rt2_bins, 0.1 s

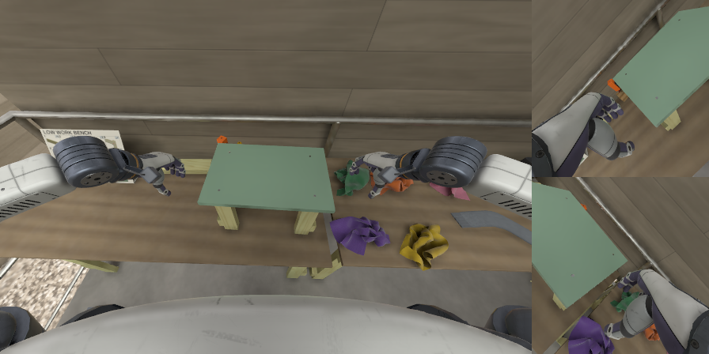R 442 -292 413, 1 0 -100, 97 26 1, 73, tips 15 3 125, 23 91 125, 6 91 125, -10 40 66, -21 39 59. L 439 274 416, 0 0 -100, -96 27 0, 54, tips 15 -13 125, 21 -81 126, 4 -82 125, -13 -81 122, -27 -84 109. Base. Head 0 52. Camera 125 0 844, 62 0 -79, 0 -100 0

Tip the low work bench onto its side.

0 128 128 123 128 128 128 61 128 128 128 128 128 128 128 128 128 128 128 128 128 128 128 128 128 123 128 128 128 113 128 128 128 128 128 128 128 128 128 128 128 128 128 128 128 128 128 128 128 128
